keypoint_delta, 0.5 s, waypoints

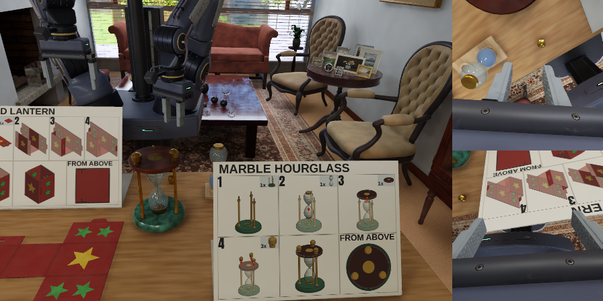R -412 267 878, 0 100 0, -100 0 2, 110. L -139 365 881, -1 100 0, -83 -1 56, 38. Base. Camera 615, 2 46 89, 100 -3 0

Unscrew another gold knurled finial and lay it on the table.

R500500500500500501500500501 L504484463537500523468499475 B499499500
